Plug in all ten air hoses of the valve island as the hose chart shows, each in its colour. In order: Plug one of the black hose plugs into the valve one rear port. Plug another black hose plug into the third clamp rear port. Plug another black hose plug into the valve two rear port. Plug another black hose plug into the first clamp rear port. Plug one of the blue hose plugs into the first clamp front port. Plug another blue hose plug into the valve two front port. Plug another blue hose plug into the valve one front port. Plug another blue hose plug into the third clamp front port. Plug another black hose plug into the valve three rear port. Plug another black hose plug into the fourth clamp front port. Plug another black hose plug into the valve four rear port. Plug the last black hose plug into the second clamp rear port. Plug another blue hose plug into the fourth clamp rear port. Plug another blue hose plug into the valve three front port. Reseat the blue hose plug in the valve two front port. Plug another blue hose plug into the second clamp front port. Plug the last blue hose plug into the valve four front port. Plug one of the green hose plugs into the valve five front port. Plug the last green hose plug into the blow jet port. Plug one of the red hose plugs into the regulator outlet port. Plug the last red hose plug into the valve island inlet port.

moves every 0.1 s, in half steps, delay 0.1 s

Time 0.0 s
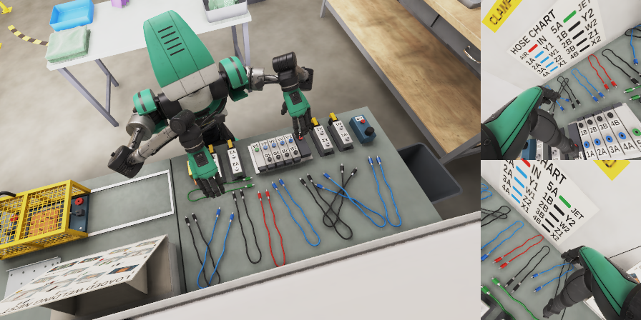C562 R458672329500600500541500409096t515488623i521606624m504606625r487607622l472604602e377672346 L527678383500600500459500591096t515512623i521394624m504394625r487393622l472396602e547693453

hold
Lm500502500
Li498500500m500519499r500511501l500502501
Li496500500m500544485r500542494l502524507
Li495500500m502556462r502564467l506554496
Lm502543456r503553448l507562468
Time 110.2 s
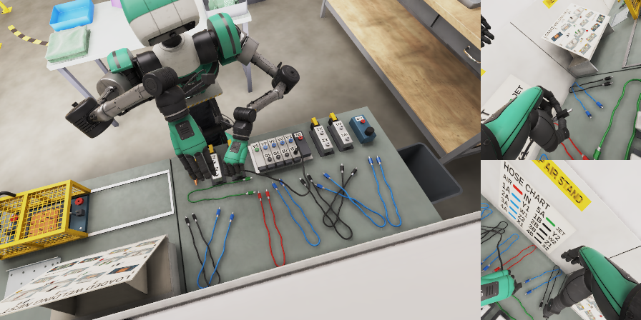C562 R458635329500600500541500409096t515488623i521606624m504606625r487607622l472604602e372625360 L472695343505592461545533583003t519467607i519443607m507455563r490457556l478458551e528684447

L496508519484518480500
L496508519484518480500
L495508518484518480500
L497508517484518480500
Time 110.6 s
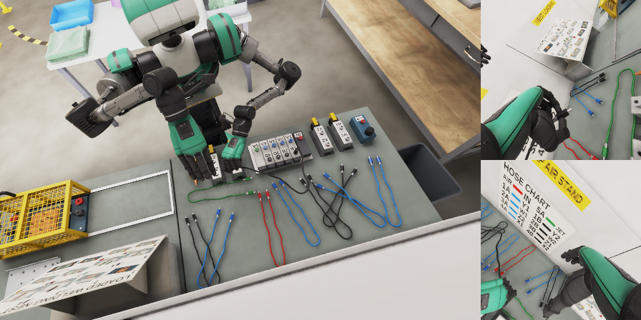C562 R458635329500600500541500409096t515488623i521606624m504606625r487607622l472604602e372625360 L471697346512586450560534572003t519467607i519443607m507455563r490457556l478458551e531684453

L496510519484518480500
L496512519482518478500
L496512519482518478500
L498512518484518480500
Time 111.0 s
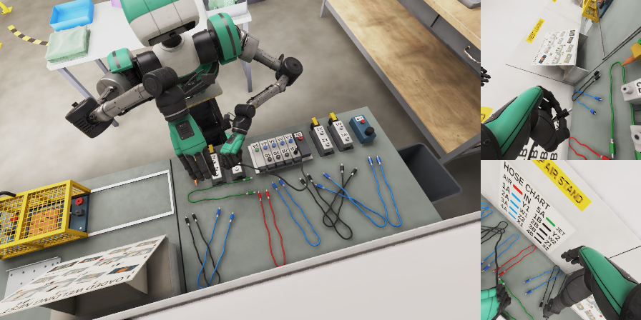C562 R458635329500600500541500409096t515488623i521606624m504606625r487607622l472604602e372625360 L471699349517577438573532560003t519467607i519443607m507455563r490457556l478458551e533683459

L498512518484518480500
L496512519484520480500
L496514519485518479500
L498514518485518479500
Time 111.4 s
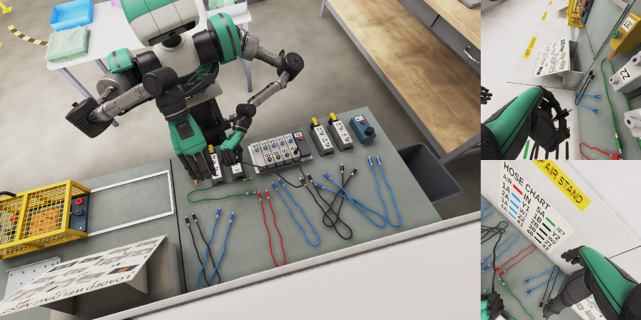C562 R458635329500600500541500409096t515488623i521606624m504606625r487607622l472604602e372625360 L471701352519566428585527546003t519467607i519443607m507455563r490457556l478458551e535681464

L498514518484518480500
L501516519482518478500
L498522518482518478500
L498530518484520480500
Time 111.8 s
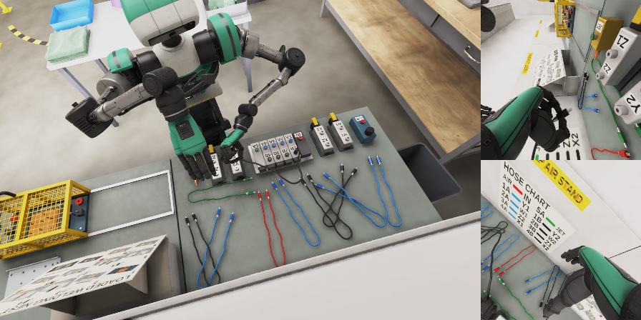C562 R458635329500600500541500409096t515488623i521606624m504606625r487607622l472604602e372625360 L470704356518555418593518533003t519467607i519443607m507455563r490457556l478458551e536680469

L500542517484520480500
L500552517484518480500
L499556516485516481500
L497550514489514484500
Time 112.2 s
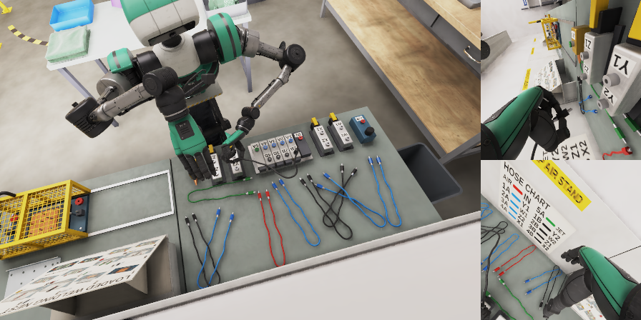C562 R458635329500600500541500409096t515488623i521606624m504606625r487607622l472604602e372625360 L470712359514542411598507519003t519467607i519443607m507455563r490457556l478458551e536680473

L500536510492510489500
L500526507494506492500
hold
L498504501
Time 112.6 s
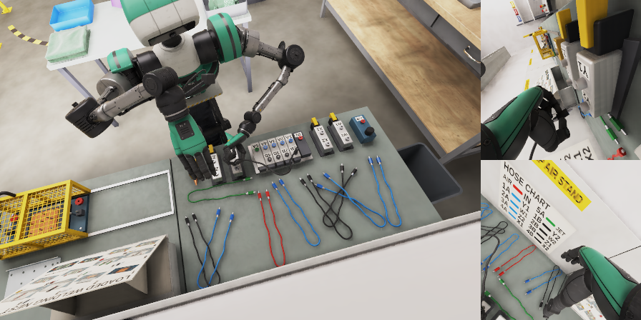C562 R458635329500600500541500409096t515488623i521606624m504606625r487607622l472604602e372625360 L470719361511536407599500512003t519467607i519443607m507455563r490457556l478458551e535682475

hold
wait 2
L500502500497500495500
L502504499493500490500t499493496i501506497
L502508499492500489500
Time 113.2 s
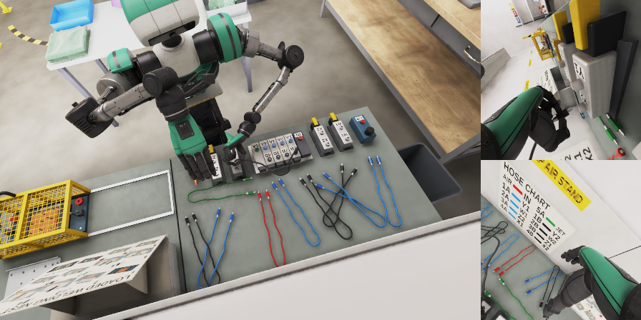C562 R458635329500600500541500409096t515488623i521606624m504606625r487607622l472604602e372625360 L470719361512535407599498512003t519467607i519443607m507455563r490457556l478458551e535683475

L502506499492500489500
L502506499495500489500
L500504500497500492500
L500502500498500497500
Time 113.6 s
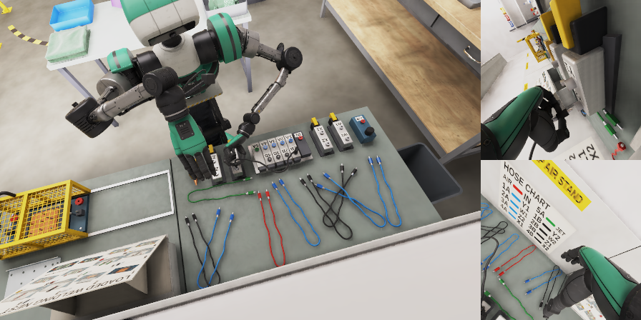C562 R458635329500600500541500409096t515488623i521606624m504606625r487607622l472604602e372625360 L470721360514530406599491512003t518467606i519443607m507455563r490457556l478458551e534685475

hold
hold
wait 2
L498502501
L497504499
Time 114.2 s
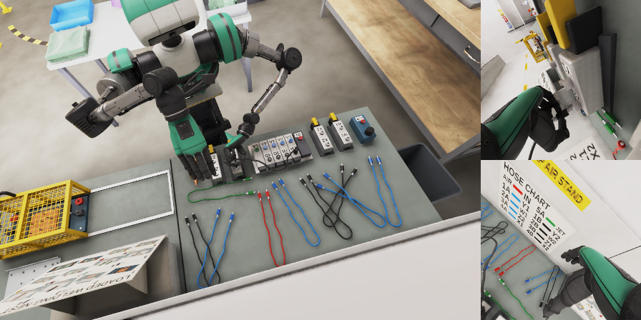C562 R458635329500600500541500409096t515488623i521606624m504606625r487607622l472604602e372625360 L470721360515529405599491512003t518467606i519443607m507455563r490457556l478458551e533685476

L497506499
L500508500
L500508500
L500508500
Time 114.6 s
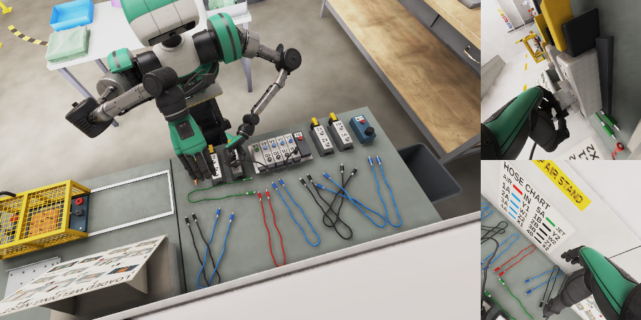C562 R458635329500600500541500409096t515488623i521606624m504606625r487607622l472604602e372625360 L470722360515529405599491512003t518467606i519443607m507455563r490457556l478458551e533686476

L500508500
L501510502
L501510502t500492496i501508497
L500512500t501491495i502509495
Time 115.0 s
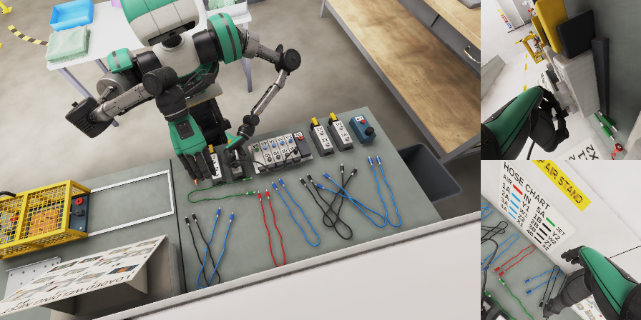C562 R458635329500600500541500409096t515488623i521606624m504606625r487607622l472604602e372625360 L470724360514528405599491512003t517466606i518442607m507455563r490457556l478458551e532687476

L500510500t501489494i502511494
L500510500t502487493i502512493
L501498502t503486493i503513493
L503498501
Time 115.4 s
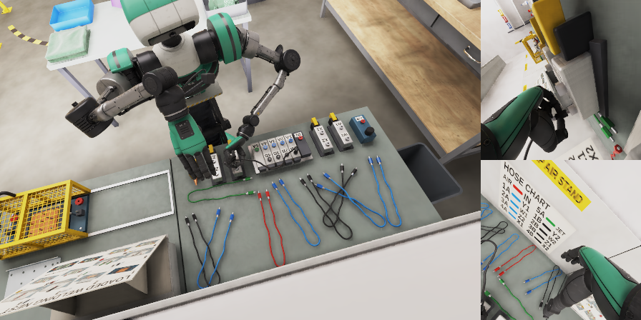C562 R458635329500600500541500409096t515488623i521606624m504606625r487607622l472604602e372625360 L470724360514529405599491512002t516466606i521442607m507455563r490457556l478458551e532687476

Li500514492
hold
hold
hold
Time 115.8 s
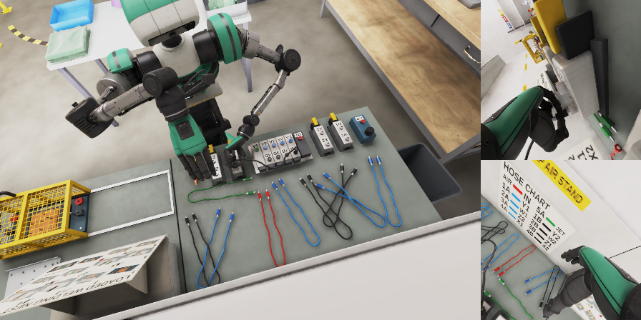C562 R458635329500600500541500409096t515488623i521606624m504606625r487607622l472604602e372625360 L470724360515529405599491512002t517466606i520443607m507455563r490457556l478458551e532687476

Lt502485492i501515490
hold
Lt502484492i501516490
L501504502i502516490
L501510502
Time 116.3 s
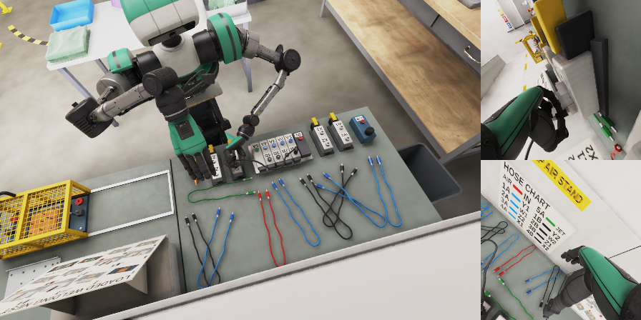C562 R458635329500600500541500409096t515488623i521606624m504606625r487607622l472604602e372625360 L470724360515529405599491513002t517465606i520443607m507455563r490457556l478458551e532687476

L501514502
L503518501
L503518501
L503520501
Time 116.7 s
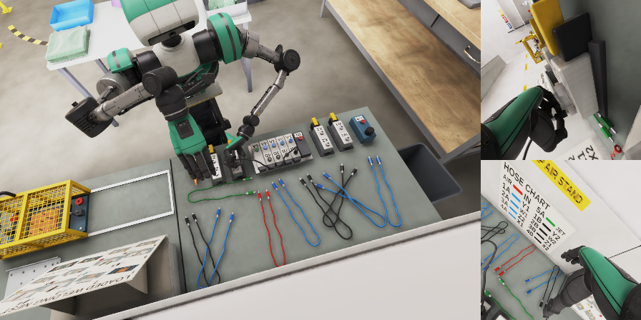C562 R458635329500600500542500409096t515488623i521606624m504606625r487607622l472604602e372625360 L470725360514528405599491512001t515465606i519443607m507455563r490457556l478458551e532688476

L503520501
L504522499
L504522499
hold
